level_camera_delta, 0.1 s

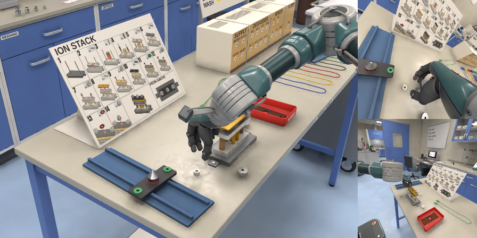R 54 566 823, 0 100 0, -42 -1 91, 26, tips 15 26 124, 24 67 125, 6 68 125, -10 40 66, -22 39 59. Base. Camera 636, 0 50 87, 100 0 0

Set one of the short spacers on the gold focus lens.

R501501501500491501499t500500500i500500500m500500500r499500500l500500500 B500500500
